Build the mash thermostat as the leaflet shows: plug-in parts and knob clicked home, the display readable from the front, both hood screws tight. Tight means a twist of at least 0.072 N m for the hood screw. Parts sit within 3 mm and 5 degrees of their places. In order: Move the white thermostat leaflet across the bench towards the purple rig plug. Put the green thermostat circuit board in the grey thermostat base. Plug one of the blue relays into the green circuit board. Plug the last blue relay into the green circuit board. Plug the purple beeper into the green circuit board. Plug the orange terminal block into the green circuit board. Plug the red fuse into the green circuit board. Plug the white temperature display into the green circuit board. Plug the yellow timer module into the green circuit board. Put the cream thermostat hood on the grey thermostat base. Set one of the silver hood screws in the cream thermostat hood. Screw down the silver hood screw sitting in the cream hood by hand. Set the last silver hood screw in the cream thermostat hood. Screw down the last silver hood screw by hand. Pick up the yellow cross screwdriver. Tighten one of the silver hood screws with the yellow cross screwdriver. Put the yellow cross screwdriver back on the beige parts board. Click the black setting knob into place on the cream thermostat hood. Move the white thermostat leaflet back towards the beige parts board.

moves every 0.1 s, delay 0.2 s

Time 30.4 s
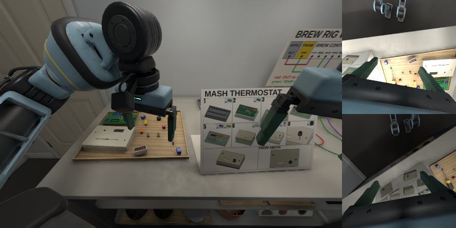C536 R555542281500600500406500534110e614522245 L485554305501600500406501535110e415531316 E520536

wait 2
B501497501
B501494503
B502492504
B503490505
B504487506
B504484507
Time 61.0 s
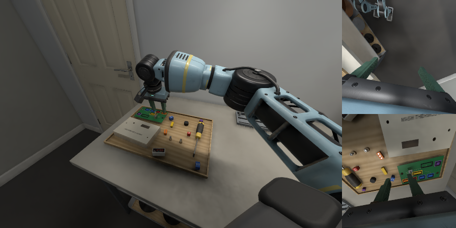C536 R483579367509597523406501534044e551531323 L395554242500600501409501458110e366533179 E475536

R495507512
hold
hold
hold
hold
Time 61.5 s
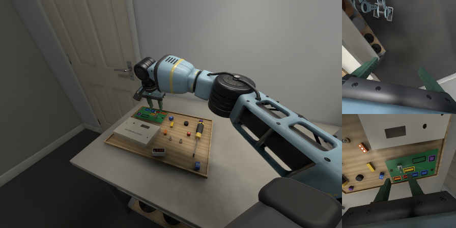C536 R479583376509597524406500533044e539534321 L395554242500600501409501458110e366533179 E475536

R496511501500500500491
R492522502
R493529502
R496528501
R500524500
R500517500
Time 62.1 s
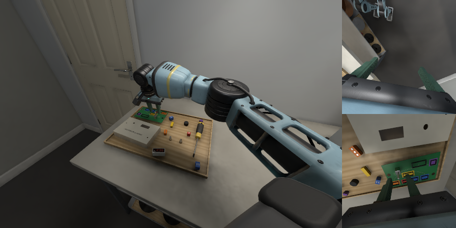C536 R477592377509597524406500533035e536540320 L395554242501600501409501458110e367533179 E475536

R500509500
R500503500
hold
R500500500501500500464
hold
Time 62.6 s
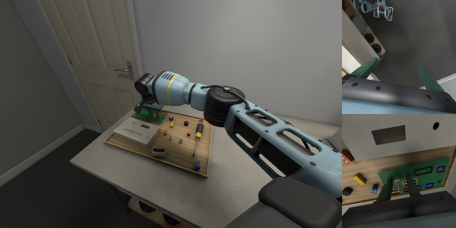C536 R476598377509597524406500533035e537543321 L395554242500600501409501458110e367533179 E475536

R500500500
hold
hold
hold
R500488500
R500475500
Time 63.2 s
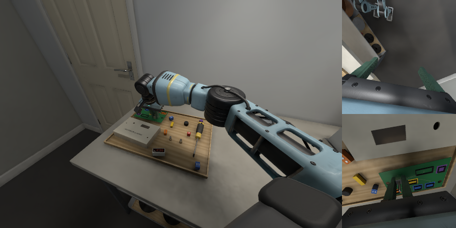C536 R476598377509596525406500533014e537543321 L395554242500600501409501458110e366533179 E475536

R502465499500499501500
R508464499
R524472500e526483506
R541483500500501500500e544487509
R556493500e560496509
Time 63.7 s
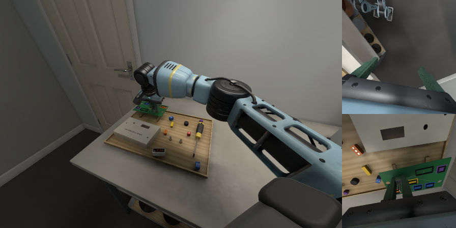C536 R479584377508596525405499532014e543535322 L395554242501600501409501458110e367533179 E475536

R562499500499501500500e565500504
R566502499e564502500
R565499499e561502495
R566501499500501500500e559503491
R565501500e555503488
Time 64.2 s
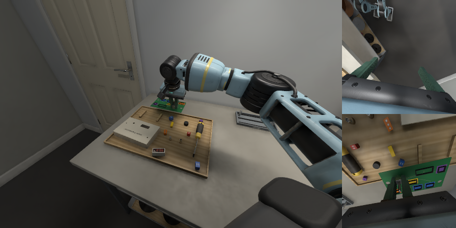C536 R506581377508596525406499533014e569534324 L395554242501600501409501458110e366533179 E475536

R565501500e552503483
R566501500499501500500
R565500500
R564500499500501500500
R565500499
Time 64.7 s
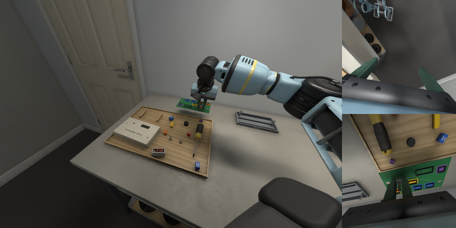C536 R541581377508596525406499535014e599536316 L395554242501600501409501458110e366534179 E475536

R565501500
R565501500
R564500500500501500500e528502474 Le500500499
R564500500
R564500500501501500500
